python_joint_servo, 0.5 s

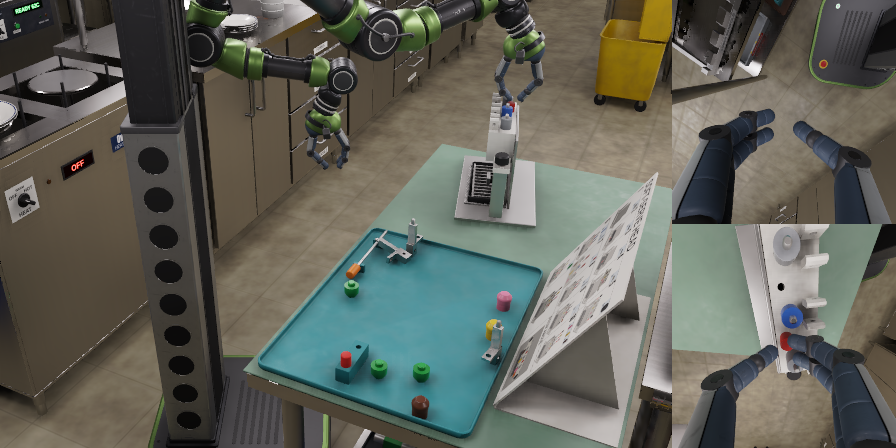R joints -33 44 56 -26 -74 -132, 672 115 1139, -5 4 -100, -97 23 5, 12, tips 0 -15 145, 12 12 145, -12 17 147. L joints 2 -27 109 0 -110 0, 249 228 910, 19 1 -98, -98 -4 -19, 20, tips 0 19 145, 12 -18 147, -12 -18 147. Torso joints 841. Base. Camera 260 -1524 1772, 0 86 -51, 100 0 0
right.servo_j([-0.572, 0.772, 0.985, -0.451, -1.289, -2.309])
right.gripper.move(0.012)
right.move_thumb(0.000, -0.015, 0.145)
right.move_index(0.012, 0.012, 0.145)
right.move_middle(-0.012, 0.017, 0.147)
left.servo_j([0.035, -0.478, 1.898, 0.001, -1.921, 0.007])
left.gripper.move(0.020)
left.move_thumb(0.000, 0.019, 0.145)
left.move_index(0.012, -0.018, 0.147)
left.move_middle(-0.012, -0.018, 0.147)
torso.move(0.841)
base.move(0.000, 0.000, 0.000)

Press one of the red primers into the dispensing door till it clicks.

right.servo_j([-0.570, 0.791, 0.963, -0.423, -1.317, -2.325])
right.gripper.move(0.008)
right.move_thumb(0.000, -0.013, 0.146)
right.move_index(0.012, 0.012, 0.147)
right.move_middle(-0.012, 0.011, 0.147)
left.gripper.move(0.021)
